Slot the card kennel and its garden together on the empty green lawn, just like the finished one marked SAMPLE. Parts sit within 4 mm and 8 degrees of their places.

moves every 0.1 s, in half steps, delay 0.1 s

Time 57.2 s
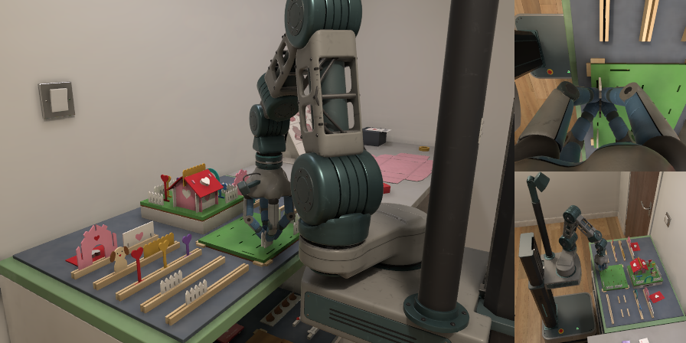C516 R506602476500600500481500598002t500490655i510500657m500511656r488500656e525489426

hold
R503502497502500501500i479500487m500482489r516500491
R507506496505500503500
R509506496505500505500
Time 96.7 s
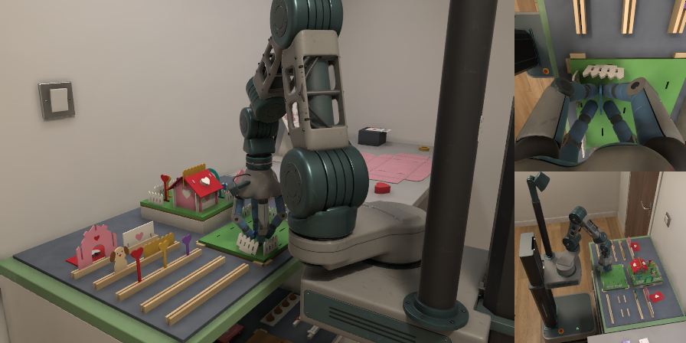C516 R501604483500600500482500598024t500479656i521500657m500522657r479500657e520489435

Rt500499501m500500501
hold
hold
R500498500
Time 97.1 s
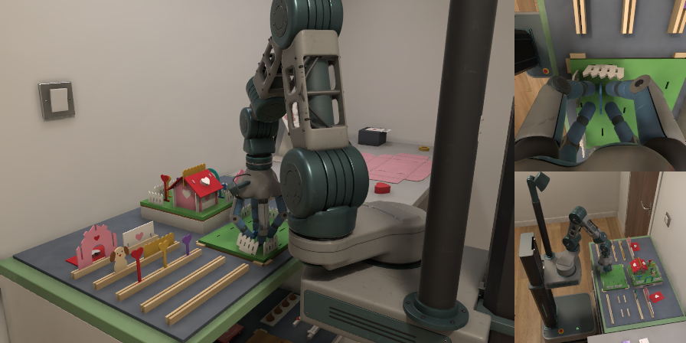C516 R501604483500600500482500598029t500476658i524500657m500524658r476500657e520489435

R500492500
R500478500
R494460500
R476444494
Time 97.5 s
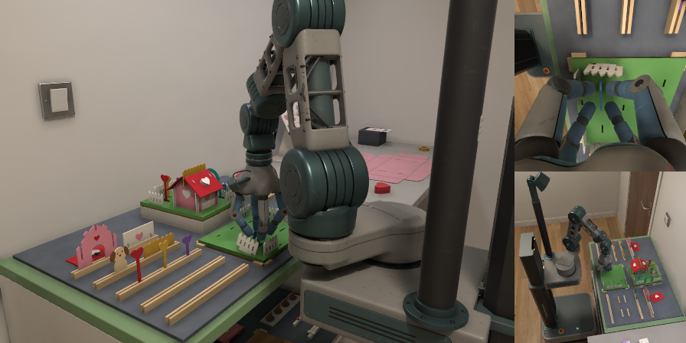C516 R500600483500600500482500598028t500476658i524500657m500523658r476500657e521488431

R451436486
R420438477
R394448472
R378466467
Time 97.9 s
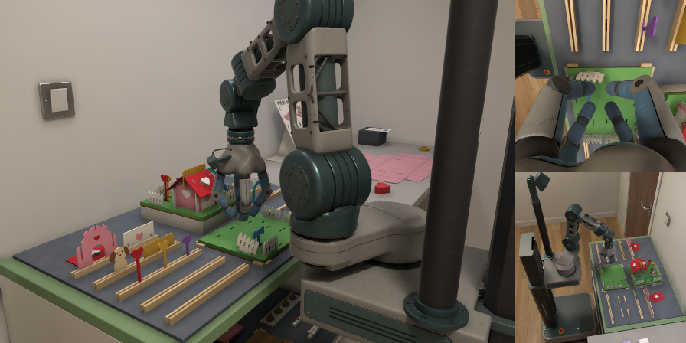C516 R485587479500600501482500598028t500476658i524500657m500523658r476500657e521487426

R378490465
R391528468
R415556474
R451566486
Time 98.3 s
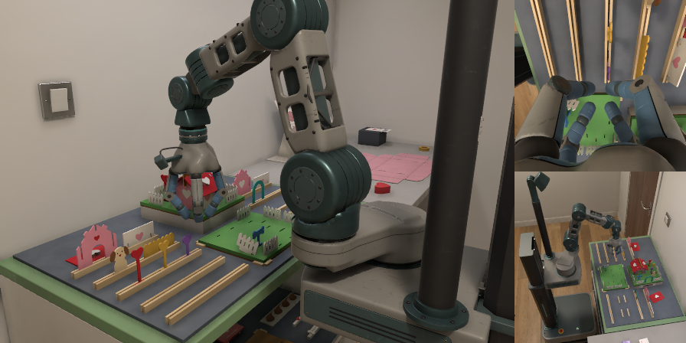C516 R462591472501600500482500598028t500476658i524500657m500523658r476500657e510490431

R480562495
R496548499
R500534500
R502516501
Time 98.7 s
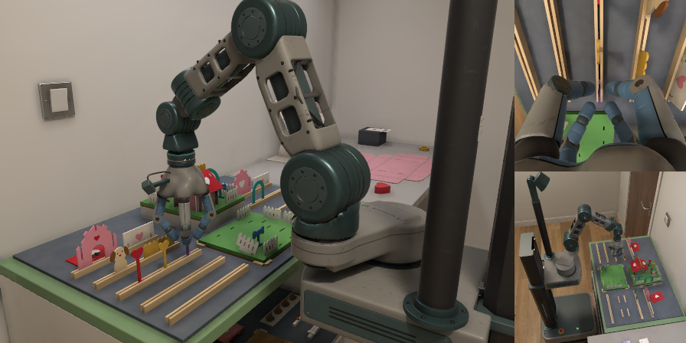C516 R460600471501600500482500598028t500476658i524500657m500523658r476500657e505493434

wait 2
R500500500
hold
R501502498
hold
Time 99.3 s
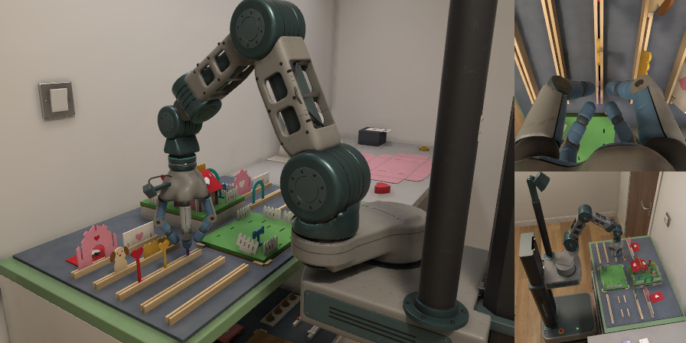C516 R460602472500600500482500598028t500476658i524500657m500523658r476500657e504493435

hold
Rt500503500i499500501m500497500r501500501
Rt500505500i496500501m500494500r504500501
Rt500505500i496500500r505500500
Rt500505500i494500500m500494500r506500500
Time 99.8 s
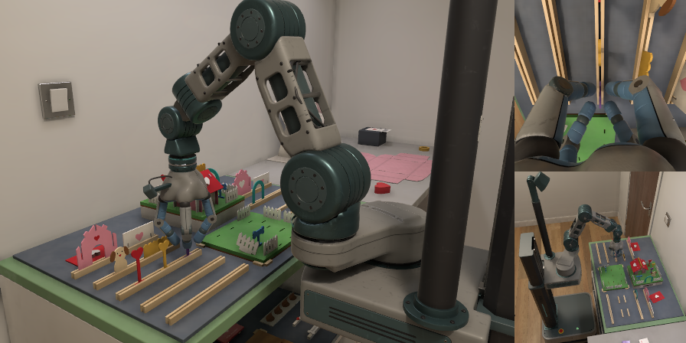C516 R460602471500600500482500598023t500479658i523500658m500521658r477500658e505493435

Rt500505500i494500500m500494500r506500500
Rt500505500i495500500m500494500r505500500
Rt500505500i494500500m500494500r506500500
Ri494500500m500499500r506500500
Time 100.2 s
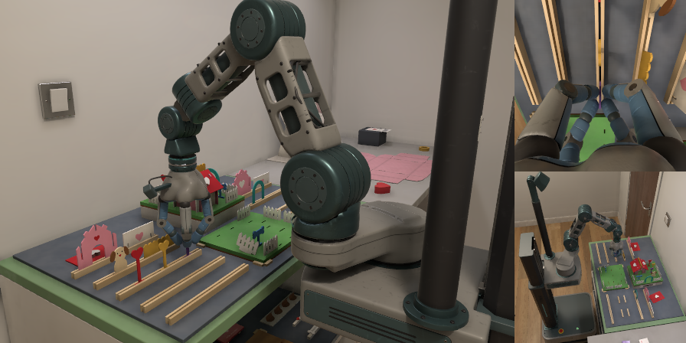C516 R460602471500600500482500598009t500486658i516500658m500514658r485500658e505493435

Rt500500499i494500500r501500500
Rt500505498i495500497m500492496r506500497
R500496500t500510495i488500492m500483491r514500492
R500484500t500515492i481500487m500477486r521500487
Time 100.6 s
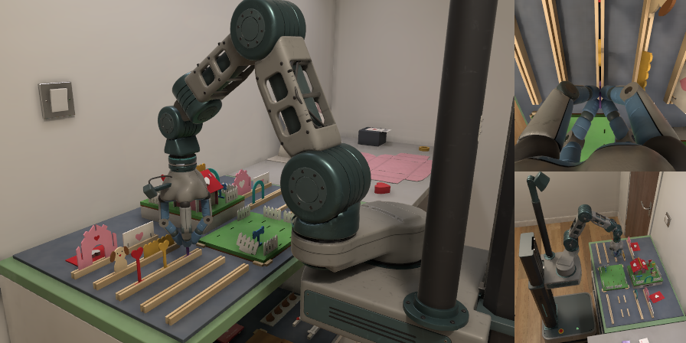C516 R460602471500600500482500598008t500486658i513500658m500513658r486500658e505493435

R502472500i480500487m500477486r522500486
R511464510i481500488r521500487
R524460523
R546464544m500478487
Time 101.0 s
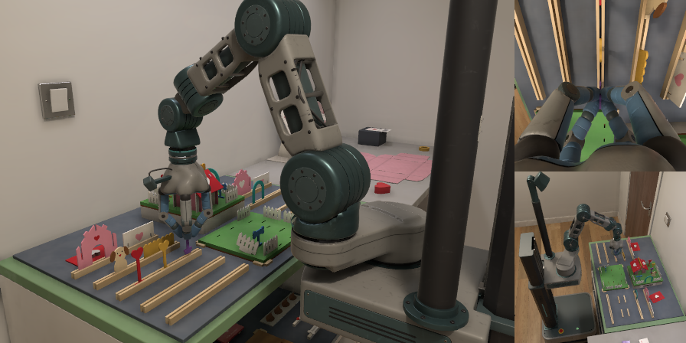C516 R462595472500600500482500598004t500489657i512500657m500511657r488500657e509491433

R570474565
R586484579
R592490584
R594494583
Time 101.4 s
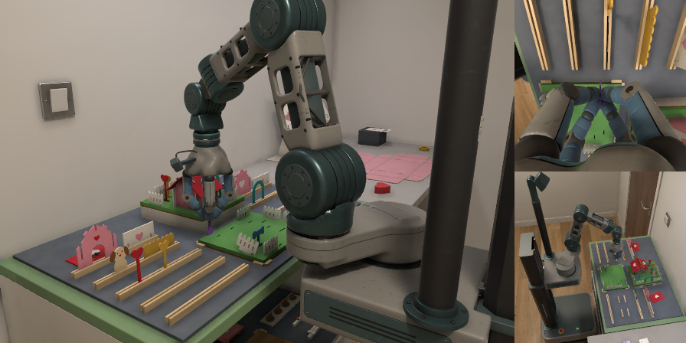C516 R477590486500600500482500598004t500489657i512500657m500511657r488500657e514489437

R594498583e513506534
R589504580
R583510574
R568516563
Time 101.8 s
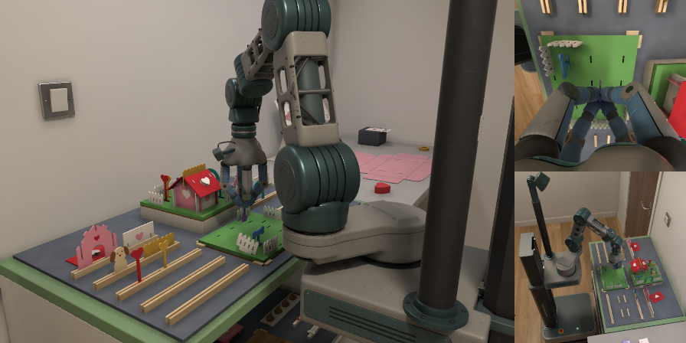C516 R496590504500600500482500598004t500489657i512500657m500511657r488500657e517490446

R551518547
R532520527502498500500
R514524513
R503518503
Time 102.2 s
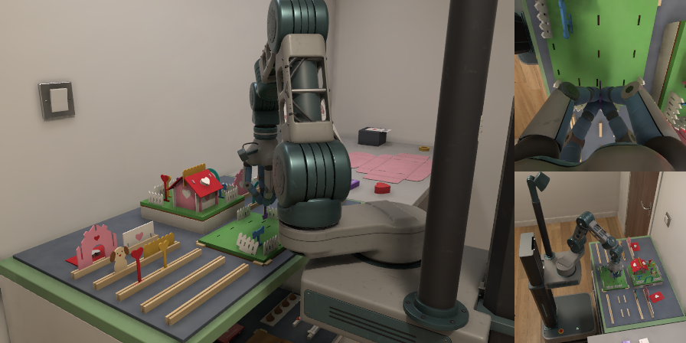C516 R506594512500600500481500598003t500489657i512500657m500511657r488500657e518491452

hold
hold
hold
hold
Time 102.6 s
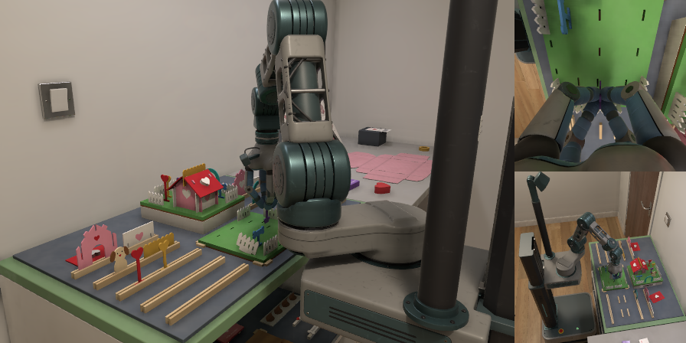C516 R506596512500600500481500598003t500489657i512500657m500511657r488500657e518491453

R504502499
R508504498
R508506498
R506508499
R502510500
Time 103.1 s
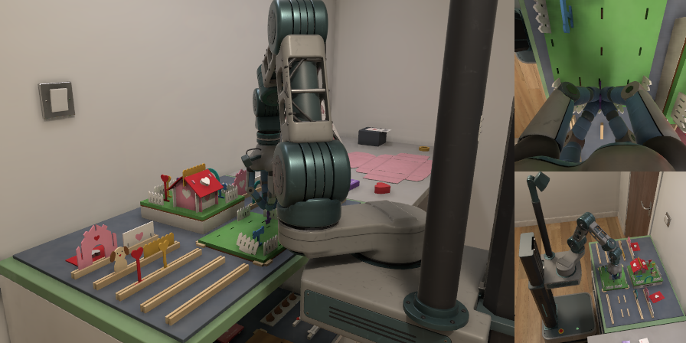C516 R507597512500600500481500598003t500489657i512500657m500511657r488500657e518491453

R500510500
R500510500
R500510500
R500510500
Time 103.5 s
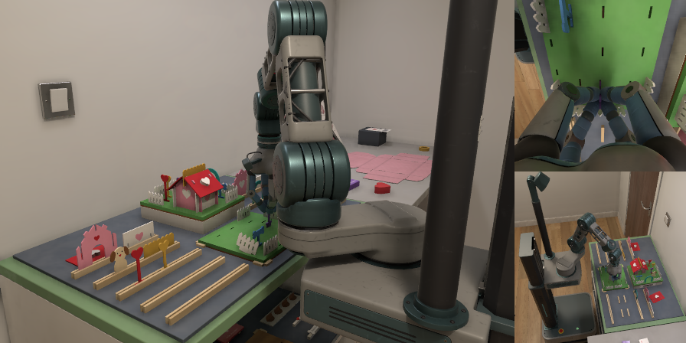C516 R507599512500600500481500598003t500489657i512500656m500511657r488500657e518492454

R500510500
R500510500
hold
hold
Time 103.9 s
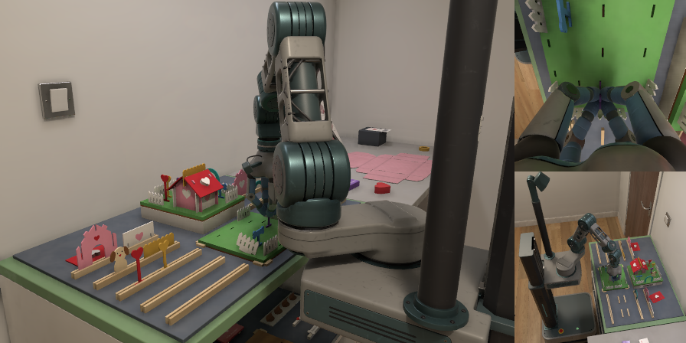C516 R507601512500600500481500598003t500489657i511500656m500511657r488500657e517492455

R500500500
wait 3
Rt500509496i487500493m499485492r515500492
R500502500t500503499i496500498m500495498r504500498
R500504502t500499500i501500500m500501500r499500500
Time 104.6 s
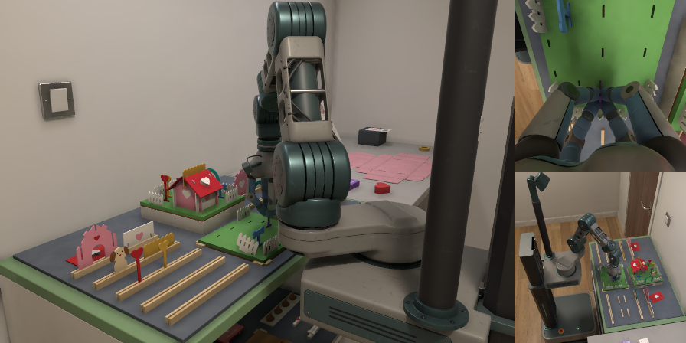C516 R507601512500600500481500598005t500488657i512500657m500512658r488500657e518492455

Rt500497500i503500500m500503500r497500500
Rt500495499i505500499m500506499r495500499
R502504500t500488500i512500500m500513499r488500500
Rt500489500i512500500r488500500
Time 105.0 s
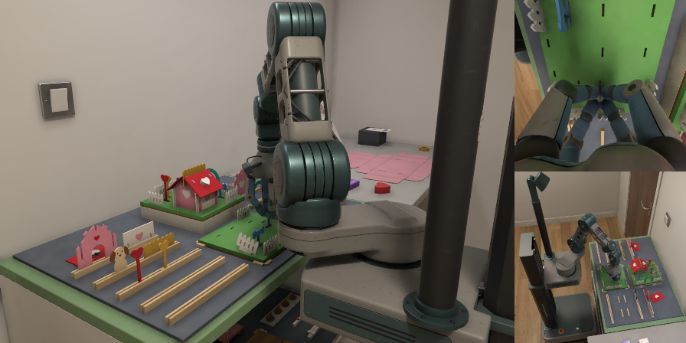C516 R507602512500600500481500598014t500484657i516500656m500516657r484500657e517492455

Rt500494500i506500501m500506500r494500500
Rt500499500r499500500
Rt500501500
Ri499500500m500499500
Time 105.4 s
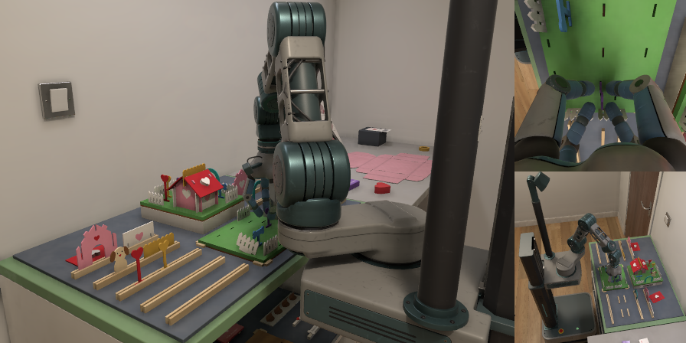C516 R508602512500600500481500598030t500475657i525500657m500525657r476500657e518492455

R500498500
R500494500
R500478500
R496462499
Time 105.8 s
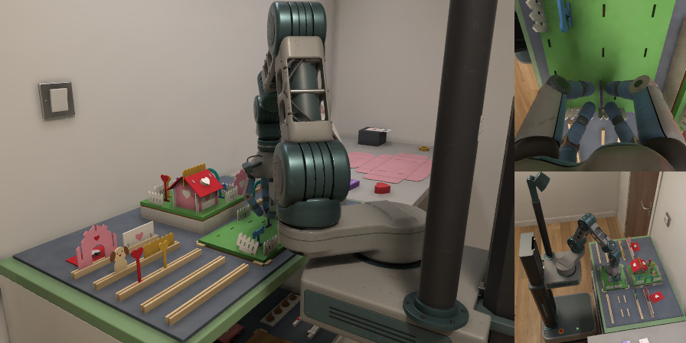C516 R508601512500600500481500598029t500476657i524500657m500524657r476500657e518492455

R482444488
R464436474
R434438453
R411450436
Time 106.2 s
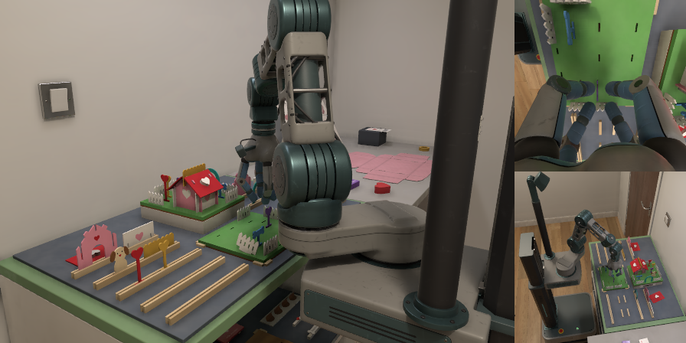C516 R500587506500600501481499598029t500476657i524500657m500524657r476500657e518489444

R399462427
R396472425
R394480426
R393488422498500500500
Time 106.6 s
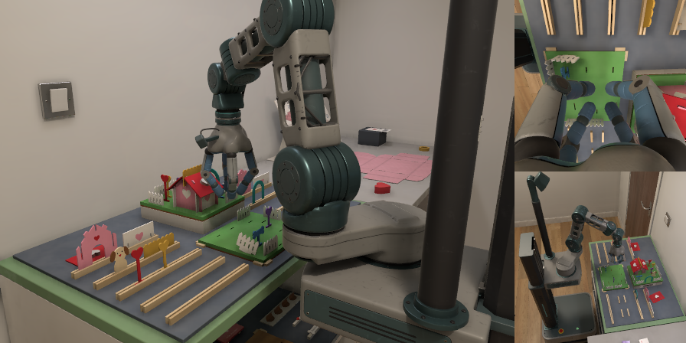C516 R481581493500600501481499598029t500476657i524500657m500524657r476500657e516488436

R391494423
R392500425
R394506424
R394512424e451522488
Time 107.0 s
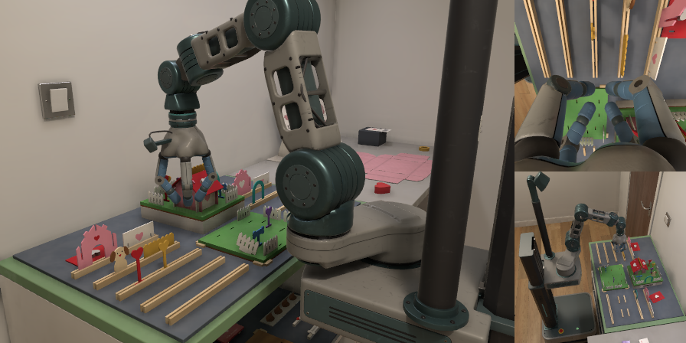C516 R455580474501600500482500598029t500476657i524500657m500524657r476500657e508490432

R394522424
R399534427
R409552437
R425566449
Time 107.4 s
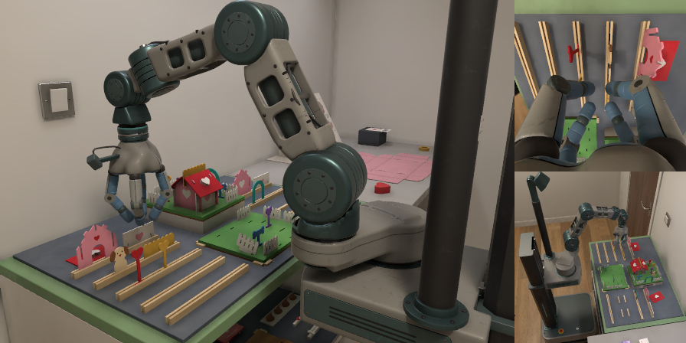C516 R436585460501600500482500598029t500476657i524500657m500524657r476500657e498495431

R455570468
R481562488
R496548501
R501534504
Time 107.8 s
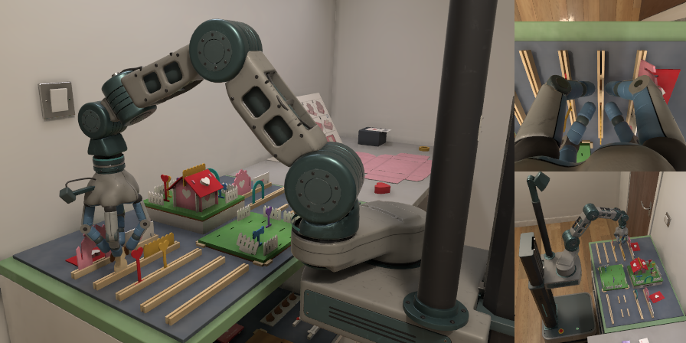C516 R427600454501600500481500598029t500476657i524500657m500524657r476500657e487502431

R501518504
R500504502
hold
hold
Rt500504500i495500500m500496500r504500500
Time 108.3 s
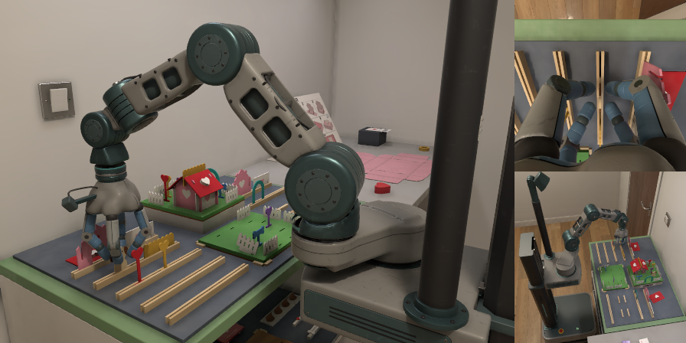C516 R427602454500600500481500598029t500476657i524500657m500524657r476500657e487503431

hold
Rt500504500i495500500m500496500r505500500
Rt500504500i495500500m500496500r505500500
Rt500504500i495500500m500496500r505500500
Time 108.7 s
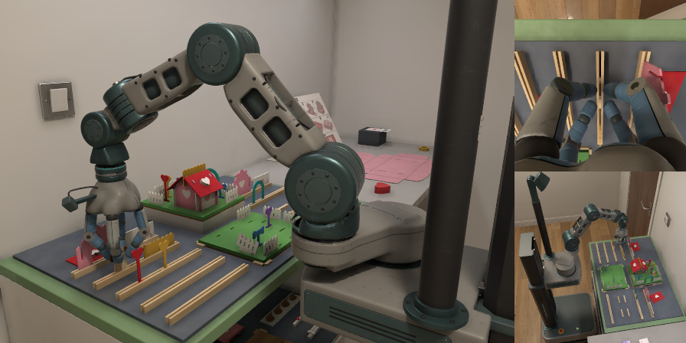C516 R427602454500600500481500598019t500481657i518500657m500519657r481500657e487503431

Rt500504500i495500500m500496500r505500500
Rt500504500i495500500m500496500r505500500
Rt500504500i495500500m500496500r505500500
Rt500504500i499500500m500495500r503500500
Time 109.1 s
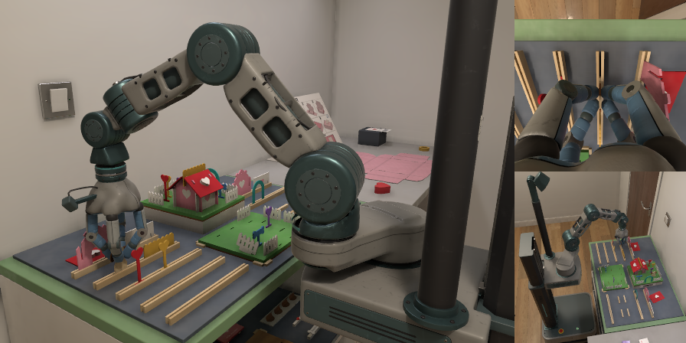C516 R427602454500600500481500598010t500486657i514500658m500515657r486500658e487503431

Rt500501500i498500499m500499500r501500499
Rt500505497i490500495m500492496r509500495
Rt500510494i482500490m500485491r517500490
Rt500513492i478500486m500480487r522500487
R500496500i479500487m500481488r520500488
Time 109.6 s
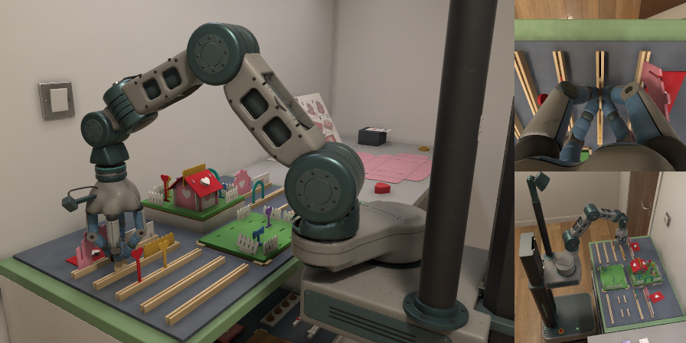C516 R427602454500600500481500598005t500488657i512500657m500512657r488500657e487503431

R500492500m500482489
R500478500t500511494
R502466501
R514452507
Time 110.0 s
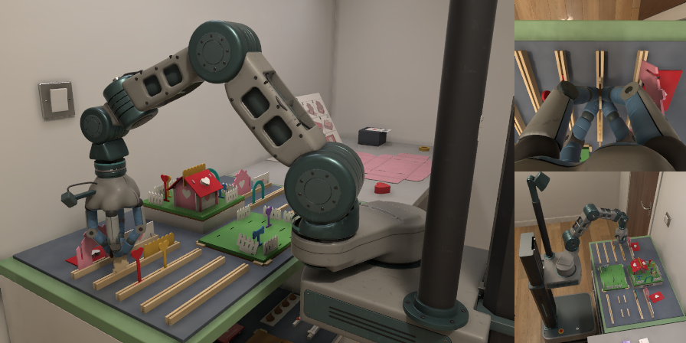C516 R427598454500600500481500598005t500488656i511500657m500512656r488500657e488501431

R530444519
R559444538
R588452554
R603462562e569470497
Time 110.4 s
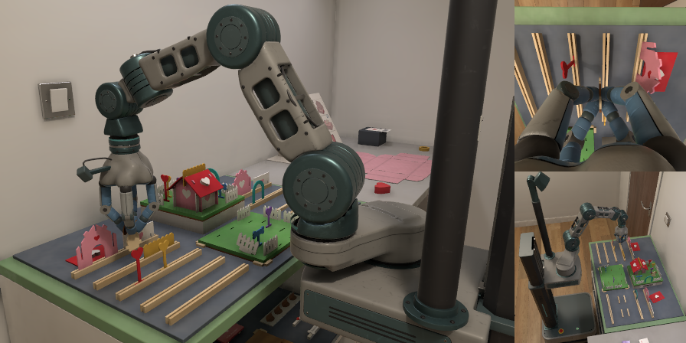C516 R439586462499600500481500598005t500488656i511500657m500512656r489500657e499494431

R610472567
R612482566
R612488568
R613492570
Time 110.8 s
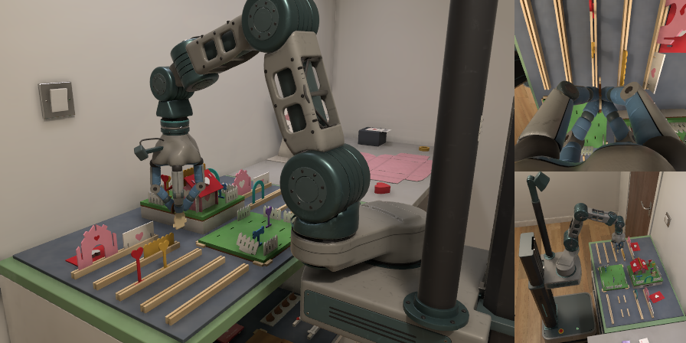C516 R462582476499600500481500598005t500488656i511500657m500512656r489500657e512489430

R613498570
R613504570
R614508568
R614512568
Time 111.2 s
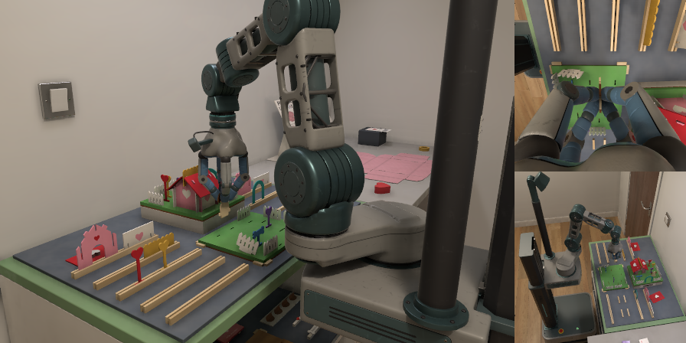C516 R483582488499600500481500598005t500488656i511500657m500512656r489500657e517488432

R611518569
R603528564
R593538557
R571542542
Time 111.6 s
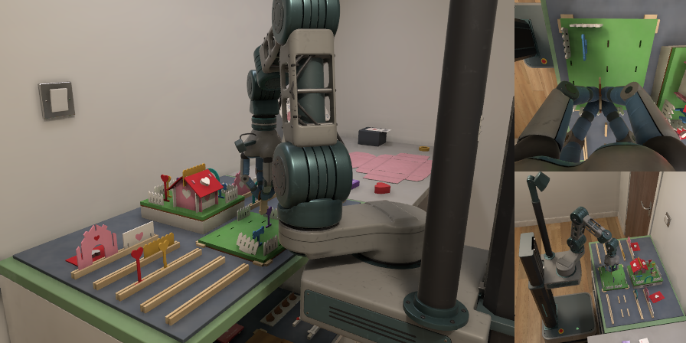C516 R508588503499600499481500598005t500488656i511500657m500512656r489500657e520487442

R544542528
R522536513e503512526
R507528504
R502514500
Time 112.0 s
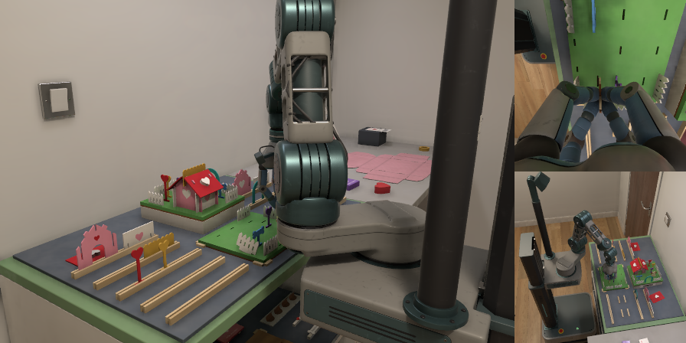C516 R515595507500600499481501598005t500488656i511500657m500512656r489500657e520489448

R500506500
hold
hold
hold
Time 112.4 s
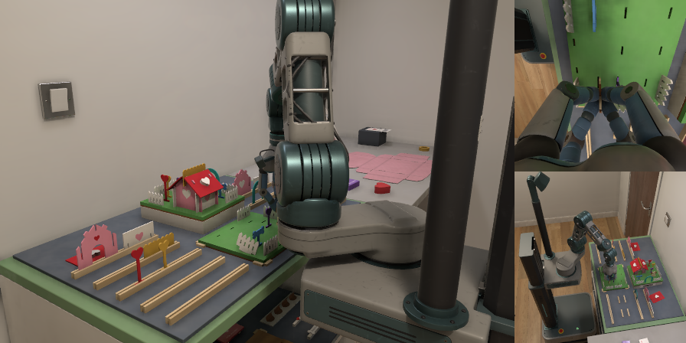C516 R515596507500600500481500598004t500488656i511500657m500512656r489500657e520490449

R504502499500502502500
R507504496
R507506496500502502500
R503508497
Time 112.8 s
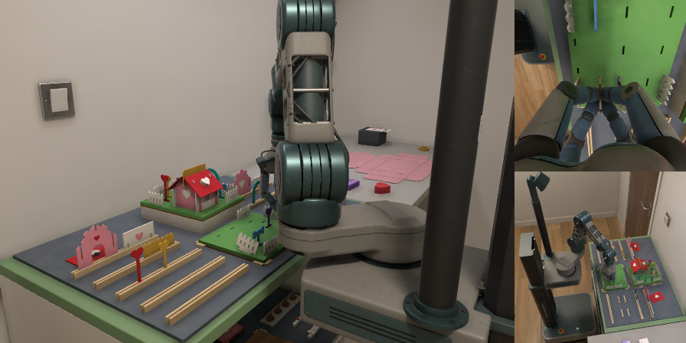C516 R516597507499600500482500598004t500488656i511500657m500512656r489500657e521489448

R500510500
R500510500
R500510500
R500510500
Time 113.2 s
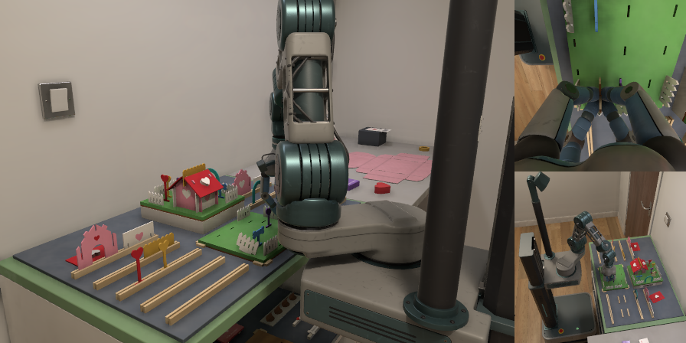C516 R516599507499600500483500598004t500488656i511500657m500512656r489500657e521490450

R500510500
R500510500
R500508500
hold
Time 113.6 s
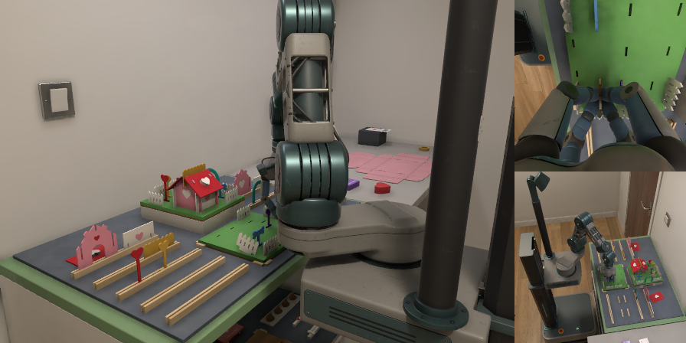C516 R516601506499600500483500598004t500488656i511500657m500512656r489500657e521490451

hold
Rt500506497i488500494m500490494r511500494
Rt500501500i499500500m500499500r501500500
Rt500498500i502500500m500502500r498500500
Rt500496500i504500500m500504500r496500500
Rt500490500i511500500m500509500r490500500
Rt500489500i512500499m500511500r488500500
Rt500493501i508500500m500508501r492500501
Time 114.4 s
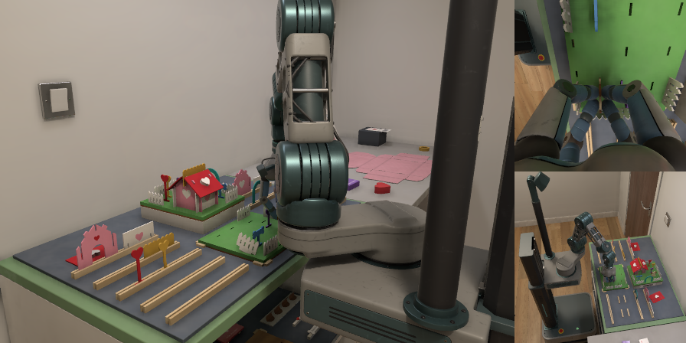C516 R516601507499600500483500598019t500480657i519500657m500519657r481500657e521490451

Rt500498501i503500500m500503501r497500500
hold
hold
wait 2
R500490500
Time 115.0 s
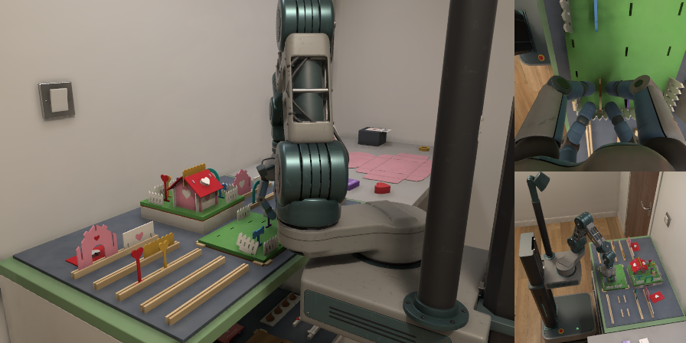C516 R516601506499600500483500598028t500476658i524500657m500524658r476500657e521490451

R500474500
R498454499
R490434492
R469424477
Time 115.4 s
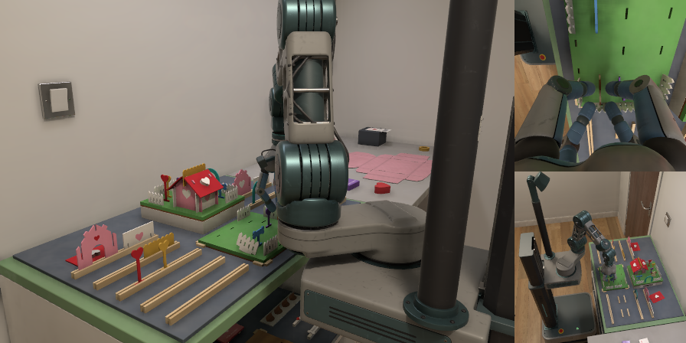C516 R515594506499600500483499599028t500476658i524500657m500524658r476500657e521489447

R439428454
R416442437
R403460426500500498500
R397476421
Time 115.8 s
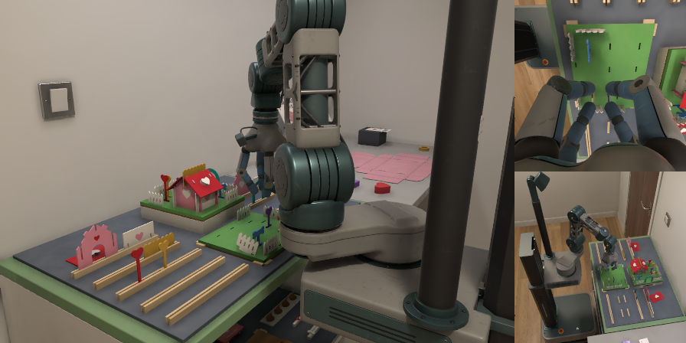C516 R502580496499600501483499599028t500476658i524500657m500524658r476500657e521487434

R395490420498498499500
R395498422
R395508422
R395516422
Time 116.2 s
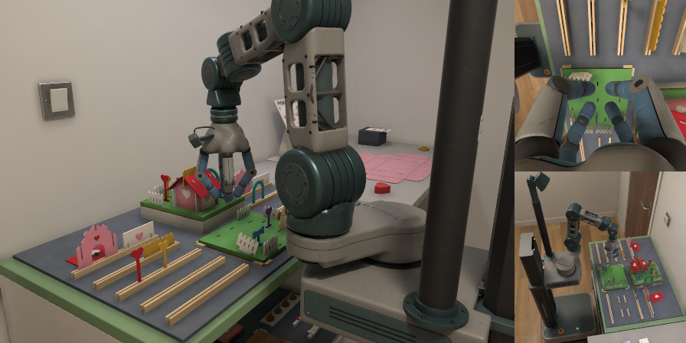C516 R477579477501600500482500598028t500476658i524500657m500524658r476500657e520487426

R395524422
R403536426
R410552432e448522499
R428560446
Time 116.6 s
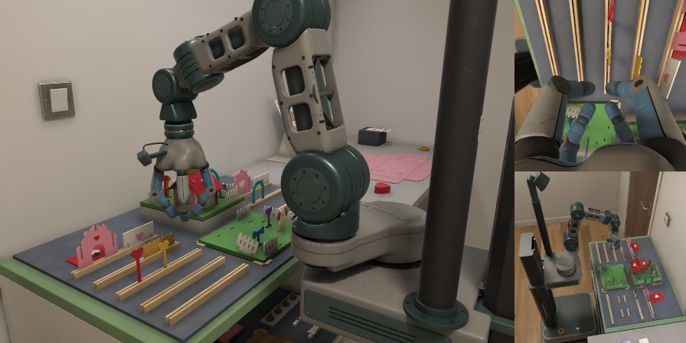C516 R458584463501600500482500598028t500476658i524500657m500524658r476500657e513488426

R459562467
R482556488
R496544499
R498528500
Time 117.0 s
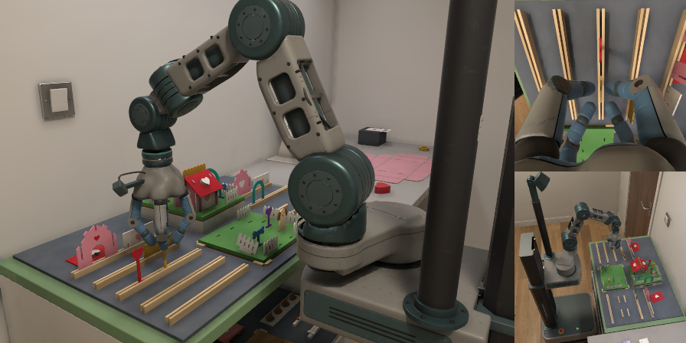C516 R450597457501600500482500598028t500476658i524500657m500524658r476500657e503493427

hold
hold
hold
hold
Rt500505500i496500500m500495500r504500500
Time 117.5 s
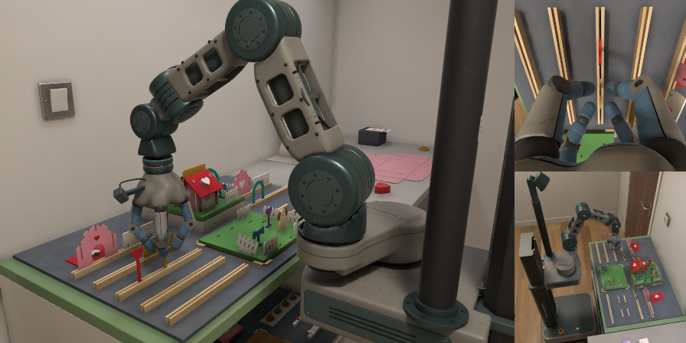C516 R450599457500600500482500598028t500476658i524500657m500524658r476500657e503494428

hold
Rt500505500i496500500m500494500r504500500
Rt500505500i495500500m500494500r504500500
Rt500505500m500494500r504500500
